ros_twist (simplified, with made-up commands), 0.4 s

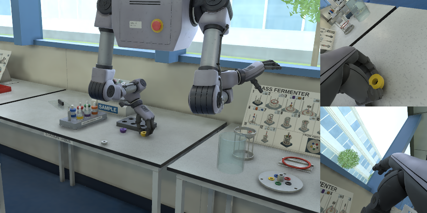R 323 -379 1152, 61 -62 -50, 35 -35 87, 96, tips 15 -12 123, 26 105 124, 5 106 125, -16 106 122, -40 102 103. L 261 187 818, 0 0 -100, 13 99 0, 28, tips 15 -24 124, 22 -68 125, 5 -66 125, -11 -40 65, -27 -38 59. Base. Camera -1190 -620 1425, 86 43 -27, 45 -89 3

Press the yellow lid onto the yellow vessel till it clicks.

right_twist: {linear: {x: 0.000, y: 0.000, z: 0.000}, angular: {x: 0.00, y: 0.00, z: 0.00}}
right_gripper: {position: 0.096}
right_thumb: {thumb_x: 0.000, thumb_y: 0.000, thumb_z: 0.000}
right_index: {index_x: 0.000, index_y: 0.000, index_z: 0.000}
right_middle: {middle_x: 0.000, middle_y: 0.000, middle_z: 0.000}
right_ring: {ring_x: 0.000, ring_y: 0.000, ring_z: 0.000}
right_little: {little_x: 0.000, little_y: 0.000, little_z: 0.000}
left_twist: {linear: {x: -0.005, y: 0.032, z: 0.032}, angular: {x: 0.02, y: 0.01, z: -0.02}}
left_gripper: {position: 0.011}
left_thumb: {thumb_x: 0.009, thumb_y: -0.051, thumb_z: -0.033}
left_index: {index_x: -0.003, index_y: 0.033, index_z: -0.013}
left_middle: {middle_x: 0.000, middle_y: 0.027, middle_z: -0.016}
left_ring: {ring_x: 0.000, ring_y: 0.000, ring_z: -0.006}
left_little: {little_x: 0.000, little_y: 0.000, little_z: -0.004}
cmd_vel: {linear: {x: 0.000, y: 0.000}, angular: {z: 0.000}}
